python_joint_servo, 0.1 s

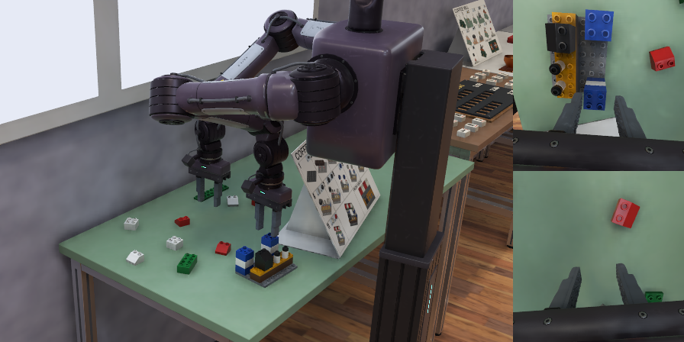R joints 91 17 -127 85 -53 4 76, 482 -95 62, 0 0 -100, 99 -11 0, 45. L joints 82 11 -116 121 -69 -21 91, 247 24 90, 0 0 -100, 96 -28 0, 41. Torso joints 800. Base. Camera -377 1435 917, 39 -83 -40, -90 -44 4
right.servo_j([1.597, 0.290, -2.222, 1.488, -0.928, 0.069, 1.324])
right.gripper.move(0.045)
left.servo_j([1.436, 0.197, -2.033, 2.107, -1.208, -0.362, 1.590])
left.gripper.move(0.041)
torso.move(0.800)
base.move(0.000, 0.000, 0.000)

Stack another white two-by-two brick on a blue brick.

right.servo_j([1.596, 0.289, -2.222, 1.487, -0.928, 0.069, 1.324])
left.servo_j([1.499, 0.307, -2.035, 2.135, -1.186, -0.315, 1.403])
left.gripper.move(0.038)
